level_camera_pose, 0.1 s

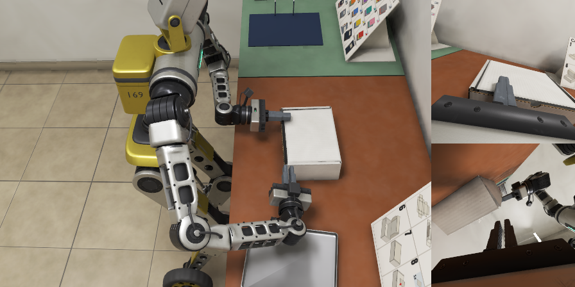R 131 1114 893, 5 0 100, -96 -28 5, 8. L 152 1126 1129, 99 9 -5, -4 -2 -100, 0. Base. Camera 1221, -6 74 67, 100 7 0
R533779473505500600404472505008 L538782532599509495496498400000 B500500500

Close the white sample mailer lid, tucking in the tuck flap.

R533778473505500600404473505009 L539778532599510486486500401000
